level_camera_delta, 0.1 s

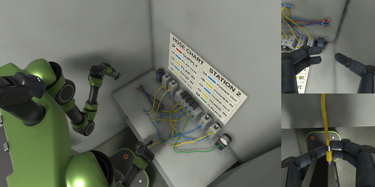R -95 1252 300, 9 99 6, 60 0 -80, 5, tips 0 -10 128, 12 11 130, -12 12 130. L -263 978 782, 48 82 31, -55 0 84, 24, tips 0 21 130, 12 -20 131, -12 -20 131. Base. Camera 1277, -8 85 52, 100 10 0

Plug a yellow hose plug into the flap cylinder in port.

R521478482493486508495t500515489i500488493m500486493 L500500500500500500501t500501500i500499500m500500500
